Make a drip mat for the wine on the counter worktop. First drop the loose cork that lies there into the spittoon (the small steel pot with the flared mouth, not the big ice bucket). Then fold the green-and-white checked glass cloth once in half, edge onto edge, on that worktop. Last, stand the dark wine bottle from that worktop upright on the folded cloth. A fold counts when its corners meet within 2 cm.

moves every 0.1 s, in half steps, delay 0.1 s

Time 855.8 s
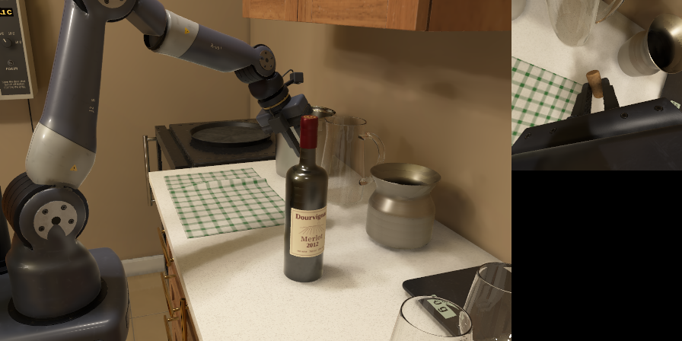C519 R533575497554583512573460444020e438493444

R569462442511530482500
R574466444511528482500
R586476453506524487500
R595488463504520492500
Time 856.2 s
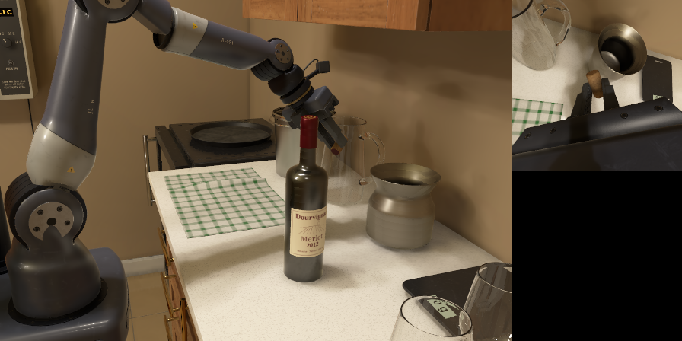C519 R549568486565576505555458428020e443495443

R603504473501514496500
R601514482499510498500
R591526488499508498500
R577534490501506497500
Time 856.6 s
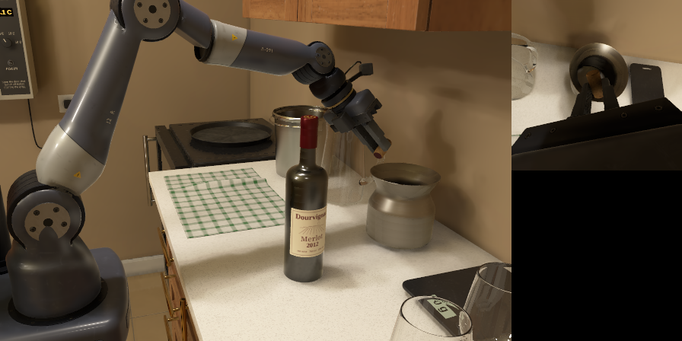C519 R571571482567575499547457423020e459503447

R554534491
R534526495500502500500
R516510497
R504502499
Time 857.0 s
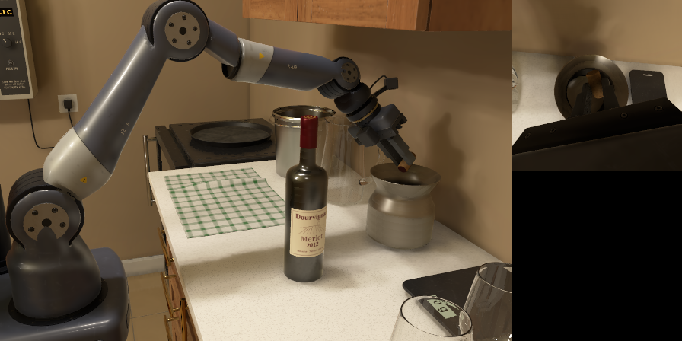C519 R580576481567575498546457422020e467509449

hold
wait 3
R496498499
hold
hold
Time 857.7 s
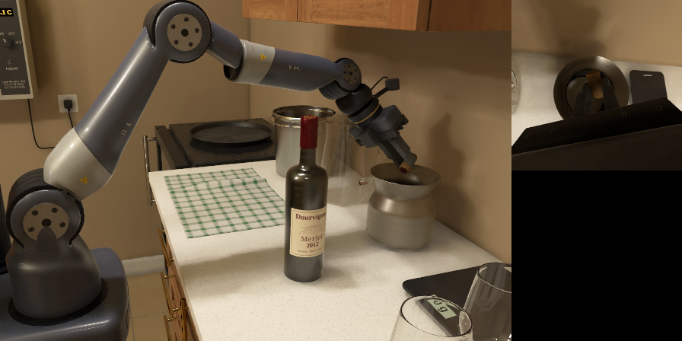C519 R580576481567574498546457422020e467509449

hold
R497498499500500500516
hold
hold
hold
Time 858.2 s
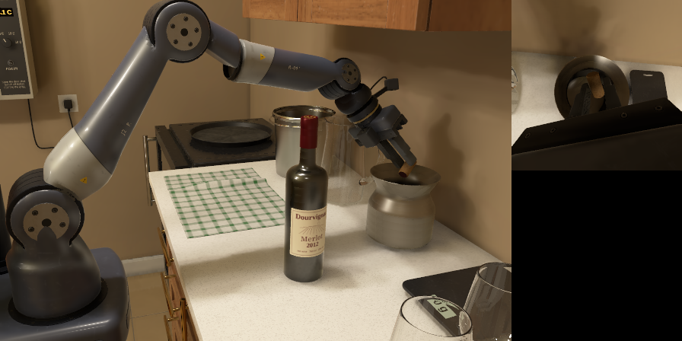C519 R580576481567575498546457422033e467509449

hold
hold
hold
hold
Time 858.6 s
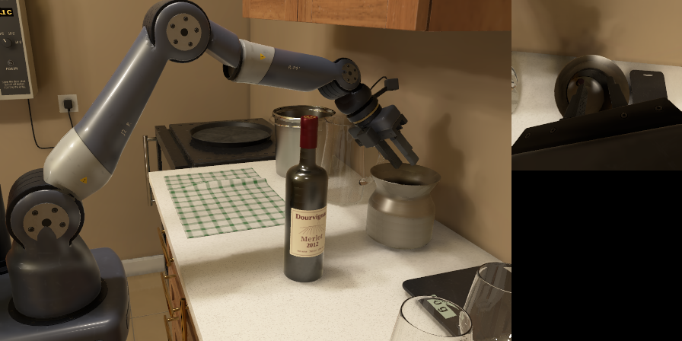C519 R580576481567575498546457422036e467509449

hold
hold
R478490503500498500500
R454480508500496500500
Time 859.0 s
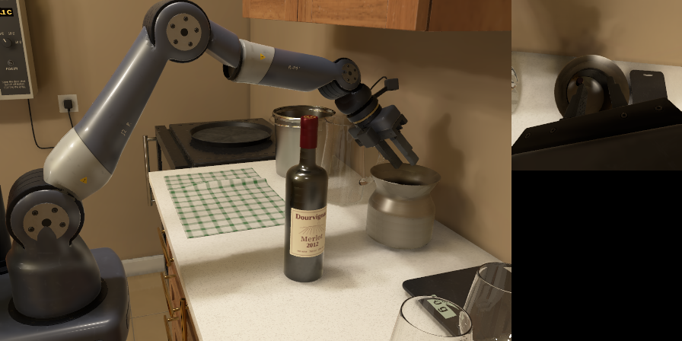C519 R578576481567575498546457422036e465508449

R429466515502494499500
R414460519500492500497
R402460523500490500500
R400466528501488502500
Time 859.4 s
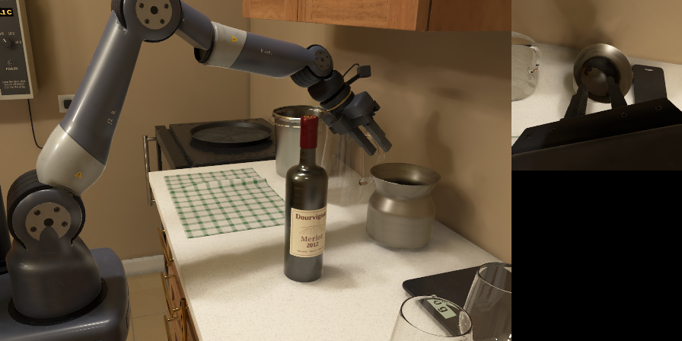C519 R561568486567574503550457425033e451499446

R398476537502488506500
R400490547503488510500
R403508559504488513500
R406522566506490517500
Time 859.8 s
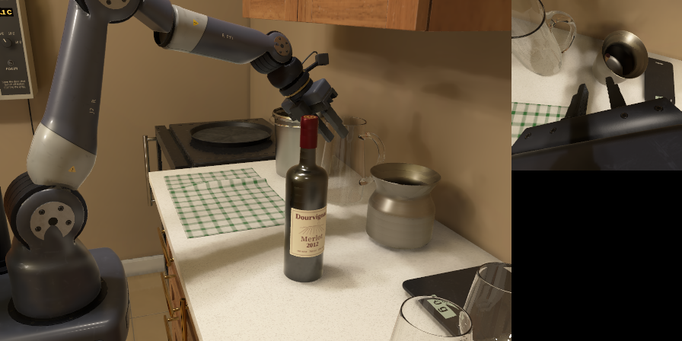C519 R539566496562578510559461429033e438493444

R410530567506490519500
R413532568504488520497
R411532569504488520500
R413532568502488520500
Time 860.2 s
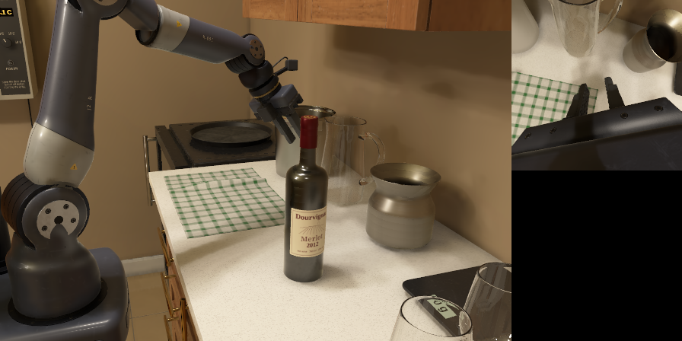C519 R523572509552584516568471433030e435493445

R413532568502488518500
R413534568500488519500
R412532566498490520500
R412532566498490520500
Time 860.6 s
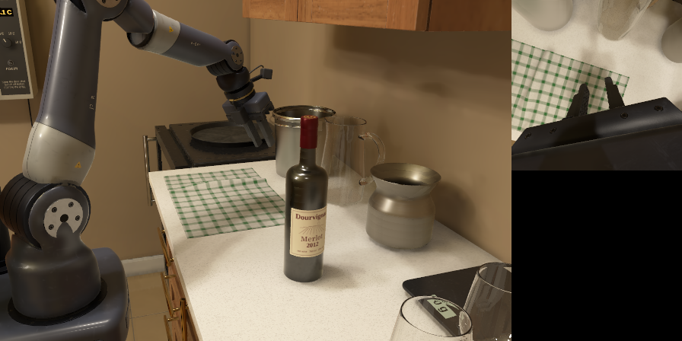C519 R501580525537591520578482439030e433494452

R410532567497490518500
R412532566495490516497
R413530564495490516500
R413530564495490516500
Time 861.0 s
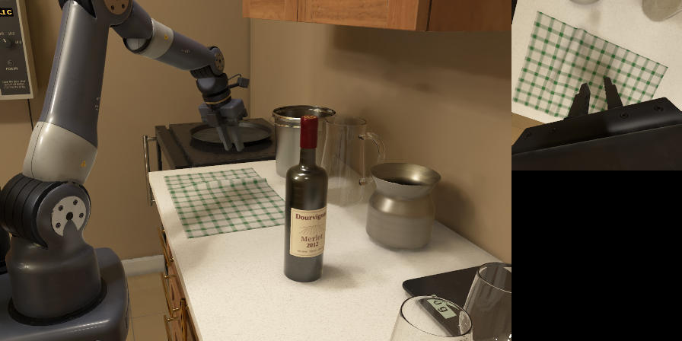C519 R484586538526595519583489445027e432496458

R413530564493492517500
R413530562492492515500
R415530561492492513500
R415530561490494514497
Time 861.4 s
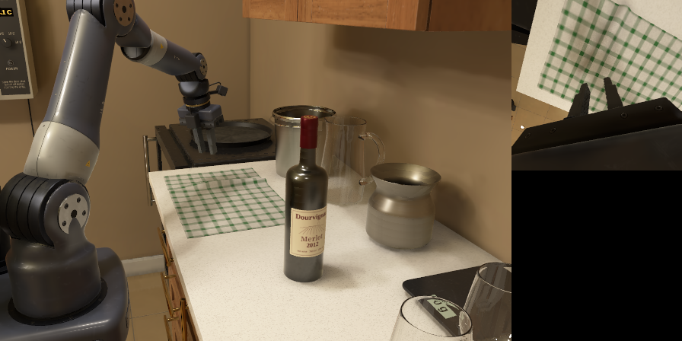C519 R466593552514598515587495451027e431501470

R414534559490494514497
R413536556489496512500
R417536550489496510500
R424534545488496508500
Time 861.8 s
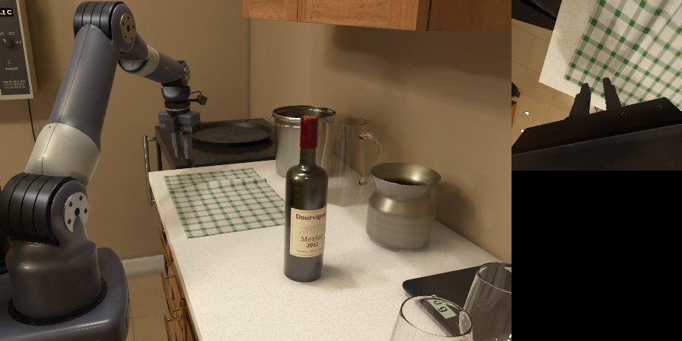C519 R445602566504600505589499455024e426512487

R442526534492498507500
R463516521495500504500
R482508508499500503500
R494502502
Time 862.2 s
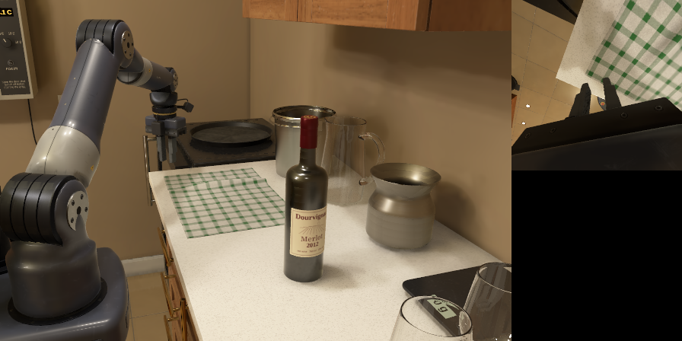C519 R436606572500600500590500455024e423519493

hold
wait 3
R501498497
R503498497
hold
